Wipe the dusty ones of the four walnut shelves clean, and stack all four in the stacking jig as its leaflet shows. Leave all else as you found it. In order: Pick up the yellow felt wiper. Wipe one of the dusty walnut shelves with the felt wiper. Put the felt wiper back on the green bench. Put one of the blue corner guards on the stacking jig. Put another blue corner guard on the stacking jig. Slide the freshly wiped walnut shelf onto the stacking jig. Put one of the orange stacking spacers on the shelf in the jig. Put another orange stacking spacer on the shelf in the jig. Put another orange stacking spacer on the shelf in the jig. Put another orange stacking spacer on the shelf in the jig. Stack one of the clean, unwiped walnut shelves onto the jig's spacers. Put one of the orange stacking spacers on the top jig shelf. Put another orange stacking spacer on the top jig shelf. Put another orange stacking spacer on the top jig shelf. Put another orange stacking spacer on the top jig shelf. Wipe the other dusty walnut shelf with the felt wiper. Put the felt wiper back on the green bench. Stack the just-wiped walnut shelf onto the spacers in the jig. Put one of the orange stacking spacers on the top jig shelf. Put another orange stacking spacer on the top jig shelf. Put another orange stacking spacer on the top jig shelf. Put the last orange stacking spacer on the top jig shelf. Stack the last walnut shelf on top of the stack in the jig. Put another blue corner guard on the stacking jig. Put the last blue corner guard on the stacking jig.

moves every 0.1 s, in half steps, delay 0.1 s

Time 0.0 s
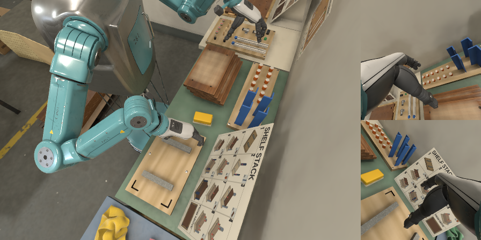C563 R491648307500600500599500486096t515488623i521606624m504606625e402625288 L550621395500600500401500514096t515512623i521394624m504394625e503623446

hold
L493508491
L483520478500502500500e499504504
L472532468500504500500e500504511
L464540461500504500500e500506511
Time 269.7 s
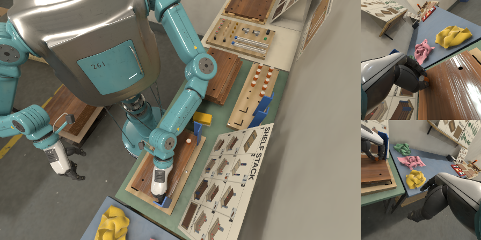C563 R402657287517598506517503402047t515504624i515589626m506544574e322636323 L470680269503599486512514598012t515467624i524442625m506438625e509625362

L500506500
L499506502
L499506502
L499508502t502492498i498505498
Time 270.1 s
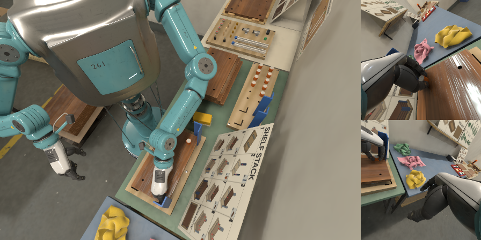C563 R402657287517598506517503402047t515504624i515589626m506544574e322636323 L470681269503599485512514598012t515466624i524442625m506438625e508625362

L500500500t502491498i498506498m500505499
hold
Lm500505498
hold
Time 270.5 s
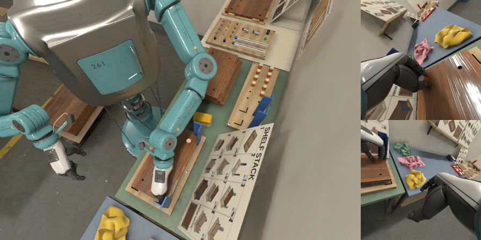C563 R402657287517598506517503402047t515504624i515589626m506544574e322636323 L470681269503599485512514598012t515466624i524442625m506438625e508625362

Lt502490497
hold
Lt502492498i499505498m500504499
L499500502t501497499i500502499m500502499
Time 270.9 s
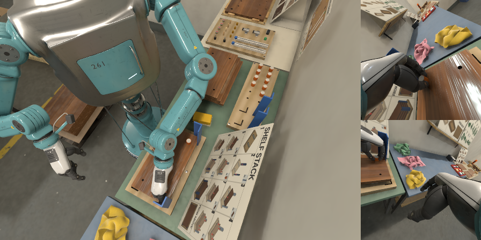C563 R402657287517598506517503402047t515504624i515589626m506544574e322636323 L470681269503599485512514598012t515466624i524442625m506438625e508625362

Lt500501500i500499500m500499500
Lt500501500
Lt500502500i500498500m500498500
Lt500503500i500498500m500498500
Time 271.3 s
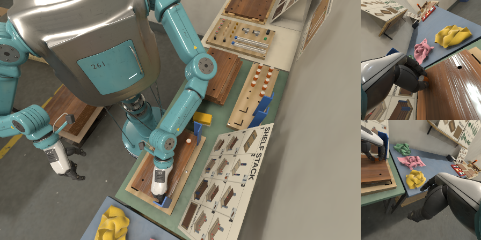C563 R402657287517598506517503402047t515504624i515589626m506544574e322636323 L470681269503599485512514598015t515468624i524440625m506437625e509625362

Lt500505500i500495500m500496500
Lt500507500i499491500m500492500
hold
Lt501503500i500496500m501497500
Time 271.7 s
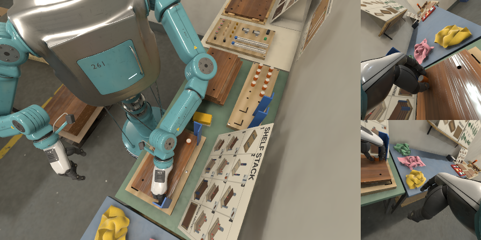C563 R402657287517598506517503402047t515504624i515589626m506544574e322636323 L470681269503599486512514598027t514474624i524433625m506430625e509625362

hold
L499500502t501501500
L500498504m500500501
L500494504
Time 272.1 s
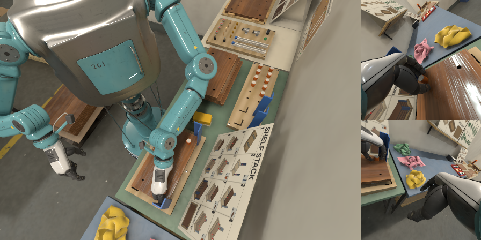C563 R402657287517598506517503402047t515504624i515589626m506544574e322636323 L470681269503599485512514598031t515475624i524431625m507429625e509625362

L500490500m500501500
L499484497m500502500
L499478497
L500474500
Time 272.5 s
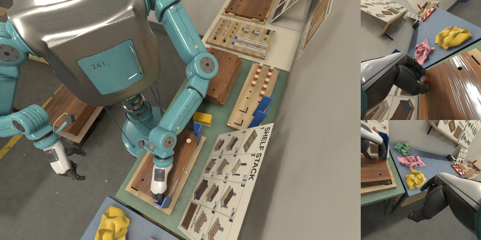C563 R402657287517598506517503402047t515504624i515589626m506544574e322636323 L470678269503599485512514598030t515476624i524431625m506431626e510624362

L502472501
L498478516501498498500
L494490538504498495500
L490496565505496493500
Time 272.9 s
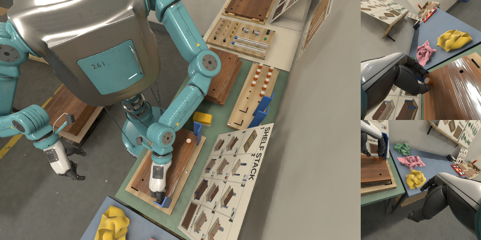C563 R402657287517598506517503402047t515504624i515589626m506544574e322636323 L470673272504599486511514598030t515476624i524431625m506431626e512623363

L490494582505494491500
L498496591507490494500e535508537
L508500593508486501500
L517504590509482505500
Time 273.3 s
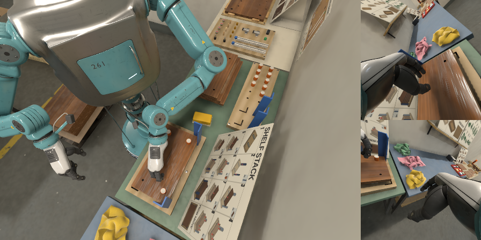C563 R402657287517598506517503402047t515504624i515589626m506544574e322636323 L469672289509599490506510599030t515476624i524431625m506431626e518625369

L523504586508482507500
L527502585506480507500
L530504590506480507500
L531506593509480505500e535500565
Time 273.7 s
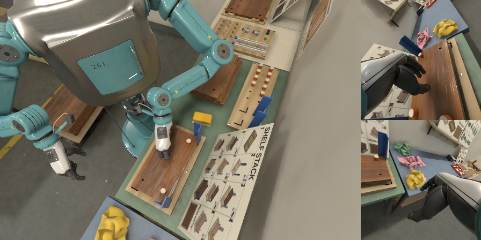C563 R402657287517598506517503402047t515504624i515589626m506544574e322636323 L474673308505600495492505600030t515476624i524431625m506431626e525628381

L532506591509480505500e533496564
L536506586507478505500e530496567
L542506580505474504500e528496568
L549502574503470503500
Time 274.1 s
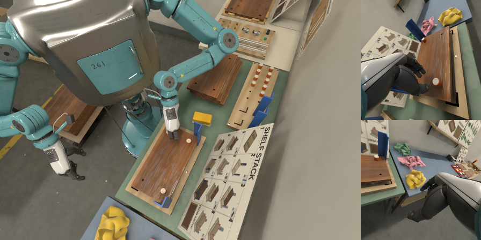C563 R402657287517598506517503402047t515504624i515589626m506544574e322636323 L481674327501600499477501597030t515476624i524431625m506431626e532628396

L555500570502468501500
L558502567501466498500
L558506561501468498500
L538504540500478500500
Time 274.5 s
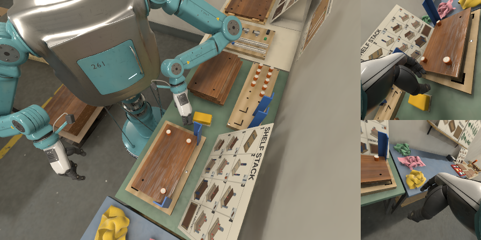C563 R402657287517598506517503402047t515504624i515589626m506544574e322636323 L494674343500600500452500588030t515476624i524431625m506431626e538625414

L515502516
hold
hold
L536500518503492499500
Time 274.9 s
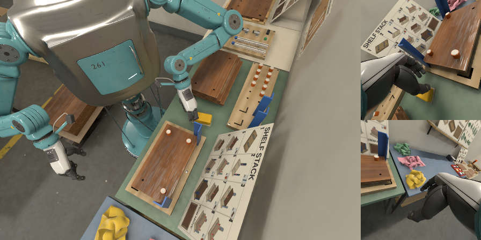C563 R402657287517598506517503402047t515504624i515589626m506544574e322636323 L496675345500600500448500586030t515476624i524431625m506431626e538624417

L571498538502482501500e524448556
L585498547500476500500e523436569
L585498545500476500500e516438566
L586500543500476500500e511438562
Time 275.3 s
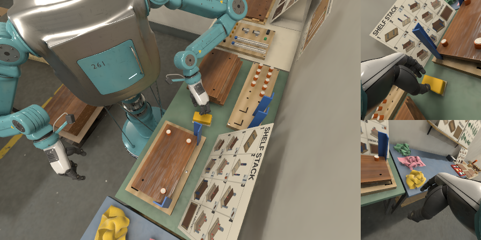C563 R402657287517598506517503402047t515504624i515589626m506544574e322636323 L513674354500600501436499577030t515476624i524431625m506431626e543612430

L586500543500476500500
L584500543500476500500
L585500541501478498500
L584498538501478498500
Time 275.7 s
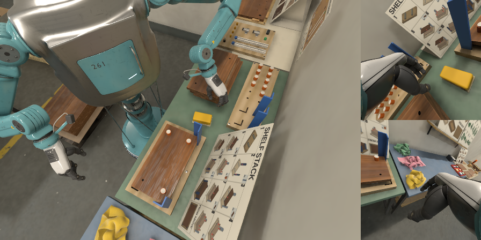C563 R402657287517598506517503402047t515504624i515589626m506544574e322636323 L531674363500600501424499565030t515476624i524431625m506431626e543600441

L584494538500476500500
L583494540500476500500
L583496540500478500500
L583502536500480500500
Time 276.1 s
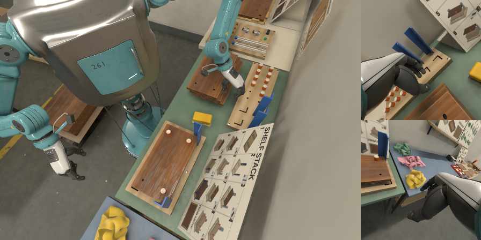C563 R402657287517598506517503402047t515504624i515589626m506544574e322636323 L549673372500600501414499551030t515476624i524431625m506431626e542590447

L585508530499482497500
L590512523499488497500
L595514521500492500500
L594514517
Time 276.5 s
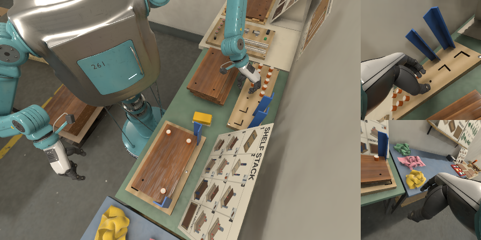C563 R402657287517598506517503402047t515504624i515589626m506544574e322636323 L568676377500600500409500542030t515476624i524431625m506431626e541587449

L589516513500496500500
L579520511501496498500
L565524510
L538530508
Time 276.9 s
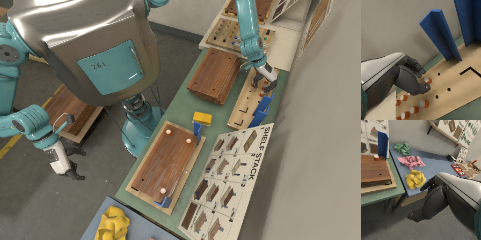C563 R402657287517598506517503402047t515504624i515589626m506544574e322636323 L585680380500600501408499540030t515476624i524431625m506431626e542591447

L514532503
L502530501
L501524498500498500500
L498520499
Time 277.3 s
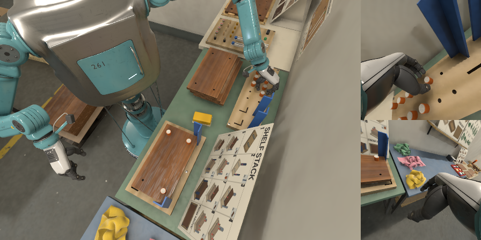C563 R402657287517598506517503402047t515504624i515589626m506544574e322636323 L587686380500600501408500540030t515476624i524431625m506431626e543595444

L498518499
L497514501
L499510502
hold
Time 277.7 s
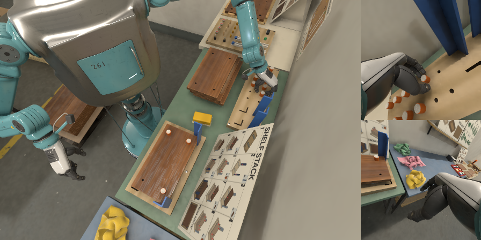C563 R402657287517598506517503402047t515504624i515589626m506544574e322636323 L586689380500600501408500539030t515476624i524431625m506431626e543596444

L500502500
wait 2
L503504497
L505510493
L505508493
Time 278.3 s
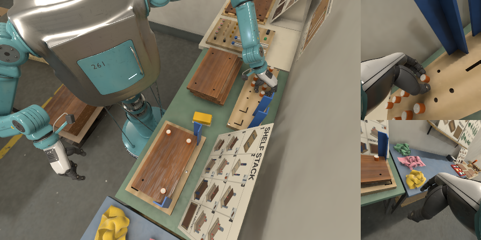C563 R402657287517598506517503402047t515504624i515589626m506544574e322636323 L587690380500600501408500539030t515476624i524431625m506431626e543598443

hold
hold
hold
Lt500495500i500505500m500506500
hold
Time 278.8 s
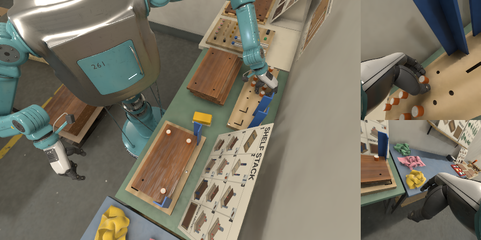C563 R402657287517598506517503402047t515504624i515589626m506544574e322636323 L587691379500600501408500539030t515476624i524431625m506431626e543598443

Li500505500m500506500
Lt500496500i500505500m500506500
Lt500496500i500505500m500506500
Lt499496500i500506500m500506500
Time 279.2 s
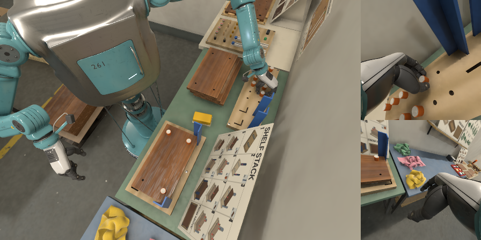C563 R402657287517598506517503402047t515504624i515589626m506544574e322636323 L587691379500600501408500539017t516470624i524438626m506439626e543598443

Lt499501500i500506500m500501499
Li500506500
Lt500494498i499501499m500504498
Lt501489497i499501498m500506498
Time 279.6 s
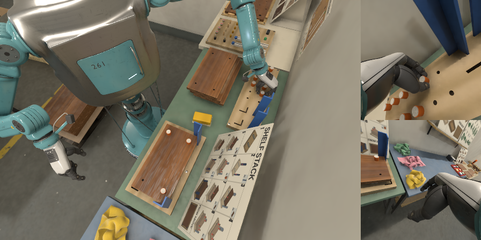C563 R402657287517598506517503402047t515504624i515589626m506544574e322636323 L587691379500600501408500539015t515471625i525443626m507440625e543598443

hold
Li499503499
hold
Lm499506498
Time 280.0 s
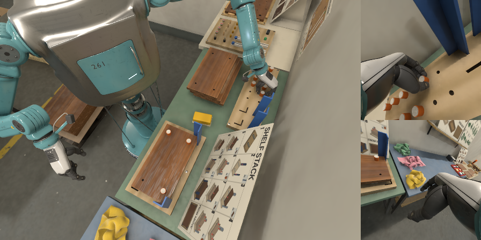C563 R402657287517598506517503402047t515504624i515589626m506544574e322636323 L587691379500600501408500539013t515469624i524441625m507441626e543598443

Lt501491498
hold
hold
hold
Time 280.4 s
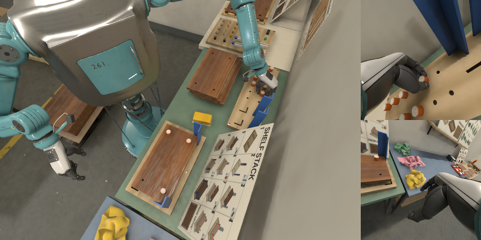C563 R402657287517598506517503402047t515504624i515589626m506544574e322636323 L587691379500600501408500539013t516469624i524441625m506441626e543598443

L500496500
L500490500
L501482498
L503478499
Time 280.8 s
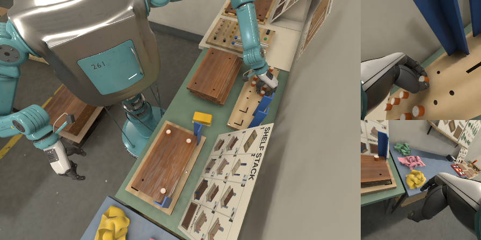C563 R402657287517598506517503402047t515504624i515589626m506544574e322636323 L587689379500600501408500539013t516469624i524441625m506441626e543597443

L502474501
L499470502
L485466501
L465464497498502499500
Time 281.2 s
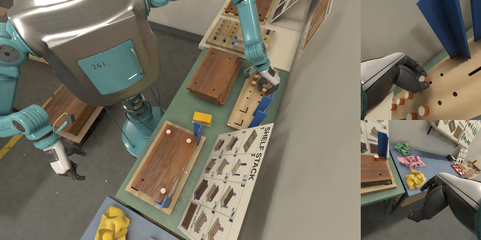C563 R402657287517598506517503402047t515504624i515589626m506544574e322636323 L587684379500600501408500539013t516469624i524441625m506441626e542593445

L443462493498504499500
L423462490500506500500
L410468483500508500500
L405478479499510502500t500490498i499504499
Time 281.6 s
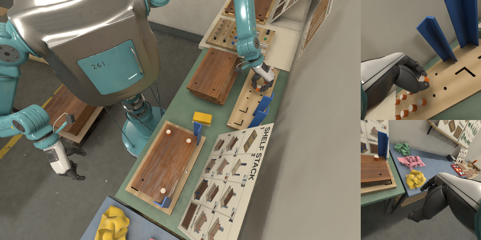C563 R402657287517598506517503402047t515504624i515589626m506544574e322636323 L574675378501600500409501542013t516469624i524441625m506441626e541586449

L405484475501514503500t500489497i499505498m500506497
L406488471502516501500m500507497
L410494466500518500500t500489497
L413500465499520502500t500490498i499504499m500506498
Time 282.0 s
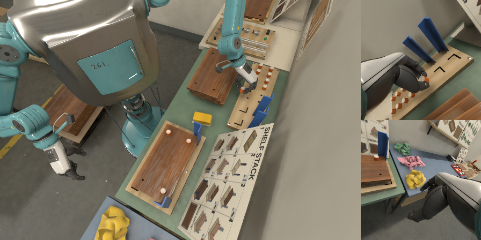C563 R402657287517598506517503402047t515504624i515589626m506544574e322636323 L553672372501600500414501551012t516469624i524442625m506442626e542589448

L415502464499522502500t500492498i500503499m500505498
L418500462500524500500
L415500459500524500500e507546464
L412502456502522501500i499503499
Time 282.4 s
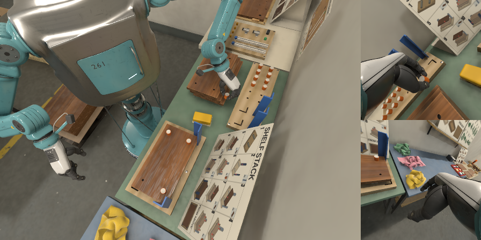C563 R402657287517598506517503402047t515504624i515589626m506544574e322636323 L535672364501600500424501565013t515469625i524442625m507441626e543597442

L410504455500522500500
L407508458499522502500
L407508458499522502500
L409508457502524501500
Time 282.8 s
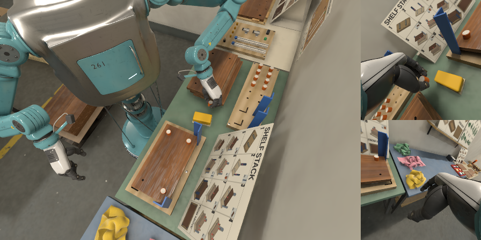C563 R402657287517598506517503402047t515504624i515589626m506544574e322636323 L516673355500600500435500576013t515469625i524442625m507441626e543612430

L412508456502524501500
L415506455500524500500e479558426
L422502447498526499500e478546423
L427498438500530500500e478534423
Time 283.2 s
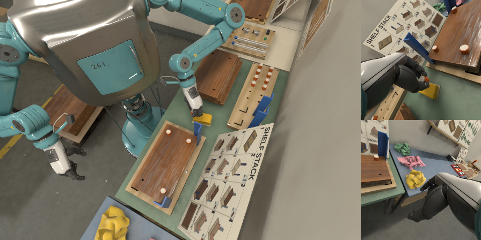C563 R402657287517598506517503402047t515504624i515589626m506544574e323636323 L497675345500600500450500587013t515469625i524442625m507441626e538624415

L436494431500534500500
L442492427499536502500
L443492425499530502500t500490497i499504499m499506498
L444496421499524502500t500489497
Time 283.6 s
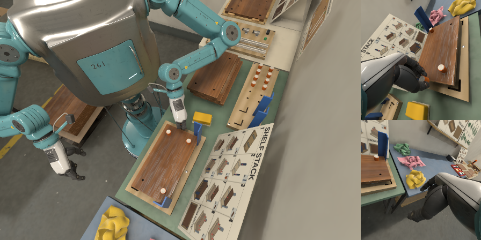C563 R402657287517598506517503402047t515504624i515589626m506544574e322636323 L484673330500600500472500596013t515469625i524442625m507441626e533629399

L447500420500516500500t500488496m499507497e462508419
L447502420498510499500e458506420
L448500418497506501500t501489497i499505498
L448498416499506502500
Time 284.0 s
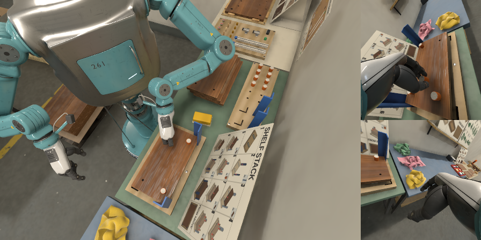C563 R402657287517598506517503402047t515504624i515589626m506544574e322636323 L472674313500600500483500599012t515468624i524441625m506441626e524630382

L448498418500506500500
L449500421498506499500
L449504421497506501500
L449508421e437488442
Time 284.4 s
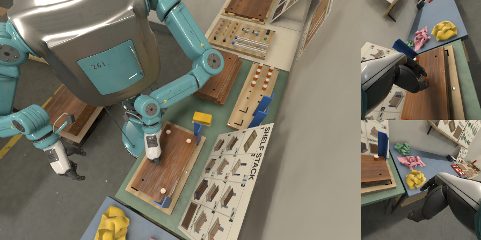C563 R402657287517598506517503402047t515504624i515589626m506544574e323636323 L461673296500600501487499599012t515468624i524442625m506442626e511630368

L451510426500502500500
L456510436
L466512453
L480514469
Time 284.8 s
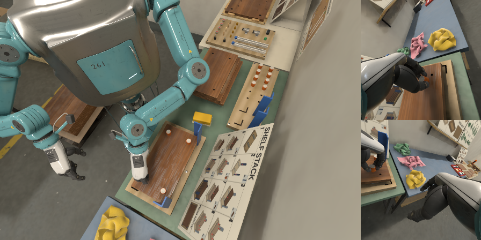C563 R402657287517598506517503402047t515504624i515589626m506544574e322636323 L451676281500600501489499599012t515468624i524442625m506442626e498627358

L492510486
Lt500491498i499504499m500506498
L500500500t500492498i499503499m500505498
L500500500498500499500
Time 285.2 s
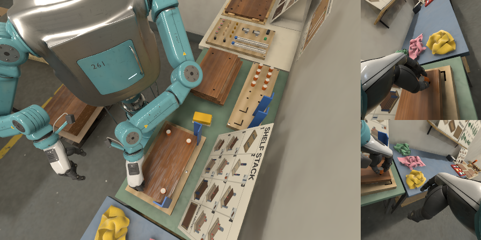C563 R402657287517598506517503402047t515504624i515589626m506544574e322636323 L449677278500600501489499599012t515469624i524442625m506442626e496628357

hold
hold
hold
L502500501
L504502501
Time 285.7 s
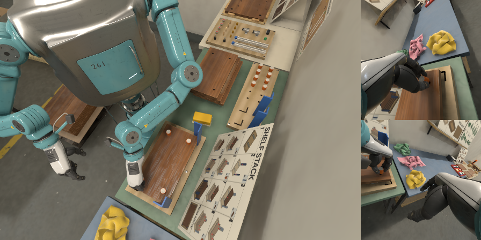C563 R402657287517598506517503402047t515504624i515589626m506544574e322636323 L449677278500600500489500599012t515469624i524442625m506441626e496628357

L504504501
L502504501
L502506501
L502506501
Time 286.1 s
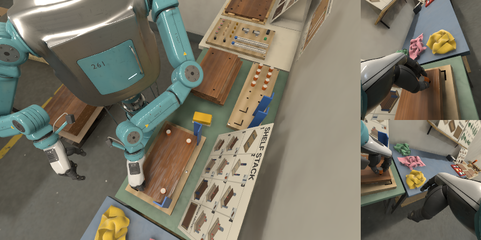C563 R402657287517598506517503402047t515504624i515589626m506544574e322636323 L450678278500600500489500599012t515469624i524442625m506441626e496628358

L500506500
L500506500
hold
L500504500
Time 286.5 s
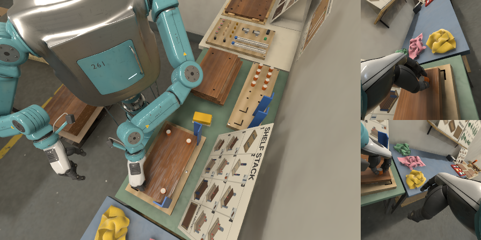C563 R402657287517598506517503402047t515504624i515589626m506544574e322636323 L450679278500600500489500599012t515469624i524442625m506441626e496629358

L500504500
L499506502
L500506500
L500506500
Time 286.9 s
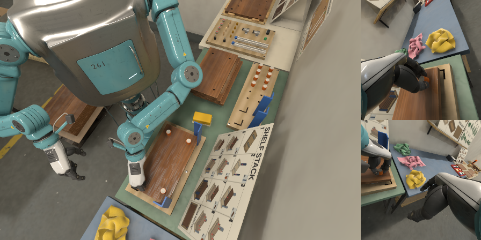C563 R402657287517598506517503402047t515504624i515589626m506544574e322636323 L450680278500600500489500599012t515469624i524441625m506441626e496629358

L500506500
L500506500
L500506500
L502506501
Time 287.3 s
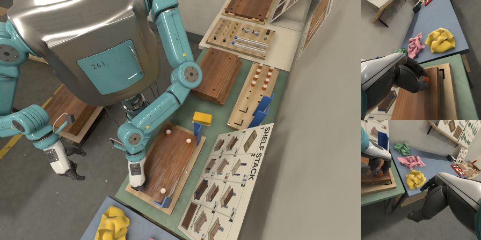C563 R402657287517598506517503402047t515504624i515589626m506544574e322636323 L450681278500600500489500599012t515469624i524441625m506442626e496629358

L503508499t499491498
L500500500t499490497m500506498
L502500501t499489497i499504499
hold
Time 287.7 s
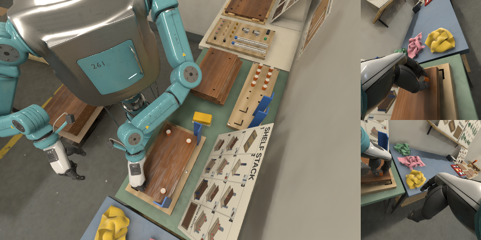C563 R402657287517598506517503402047t515504624i515589626m506544574e322636323 L450681278500600500489500599012t515468624i524441625m506442626e495629358

Lm500506497
hold
hold
hold
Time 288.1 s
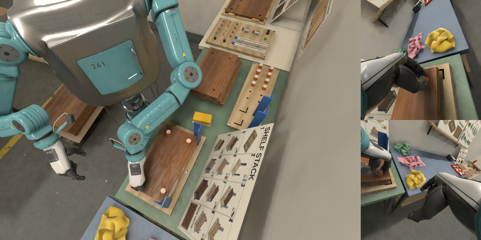C563 R402657287517598506517503402047t515504624i515589626m506544574e322636323 L450681278500600500489500599012t515468624i524441625m506441626e496629358

Lt500495499i500502500m500503499
L503500499t500501500i500499500m500500501
Lm500499500
Lt500502500i500498500m500498500
Lt500502500i500498500
